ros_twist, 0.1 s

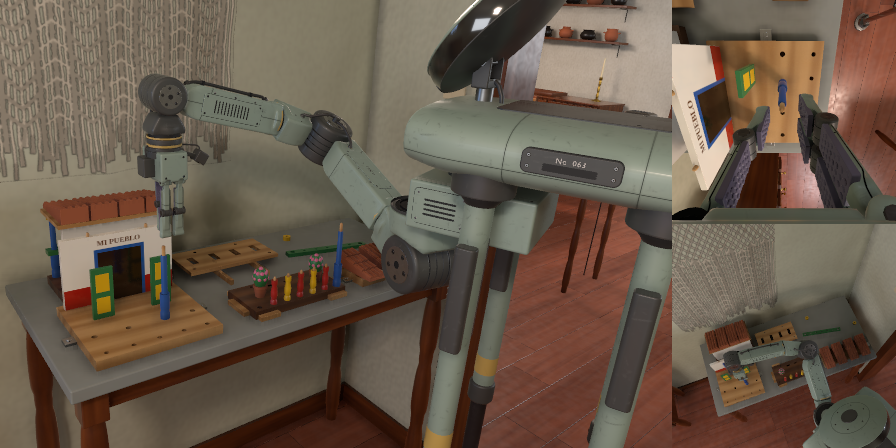R 678 183 202, -1 -1 -100, -94 34 1, 29. Base. Camera -108 941 590, 45 -83 -33, -86 -50 7

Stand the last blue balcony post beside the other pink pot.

twist: {linear: {x: 0.005, y: 0.007, z: -0.016}, angular: {x: 0.00, y: 0.00, z: 0.00}}
gripper: {position: 0.029}
cmd_vel: {linear: {x: 0.000, y: 0.000}, angular: {z: 0.00}}
